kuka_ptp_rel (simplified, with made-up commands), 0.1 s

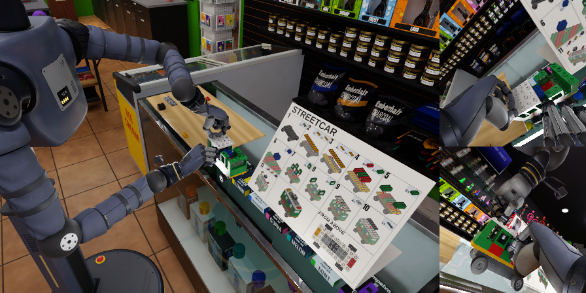R joints 11 13 -57 89 -105 -41 118, 529 51 66, 88 31 -37, 35 12 93, 0, tips 21 44 80, 19 48 125, 6 43 74, -10 40 66, -22 39 60. L joints 69 32 -85 110 35 -99 102, 525 117 103, 1 0 -100, -89 -45 0, 0, tips 18 -42 104, 19 -53 105, 7 -43 64, -10 -41 57, -21 -40 52. Torso joints 863. Base. Camera 511 -748 674, 2 82 -58, 100 -3 0

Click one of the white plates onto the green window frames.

R: PTP_REL {A1 -0.24, A2 0.13, A3 0.27, A4 0.88, A5 0.48, A6 0.34, A7 -0.83}
L: PTP_REL {A1 0.79, A2 0.01, A3 0.07, A4 0.54, A5 0.77, A6 -0.62, A7 0.17}
L: GRIP(0.2)
L: SET_thumb({thumb_x -0.4, thumb_y 2.8, thumb_z 1.4})
L: SET_index({index_x -0.6, index_y -2.8, index_z 0.9})
L: SET_middle({middle_x 0.0, middle_y 0.5, middle_z 5.6})
L: SET_ring({ring_x 0.4, ring_y 0.8, ring_z 4.8})
L: SET_little({little_x -0.1, little_y 0.9, little_z 3.9})
